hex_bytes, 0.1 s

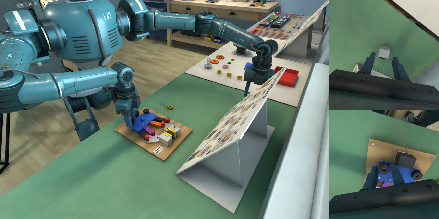R -145 483 559, 0 100 0, 19 0 98, 33. L 385 469 707, 0 100 0, 94 0 -35, 44. Base. Camera 1352, -1 61 79, 100 2 0

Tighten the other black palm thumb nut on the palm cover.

8008008007FF80155DB41800800800800800800990800800800
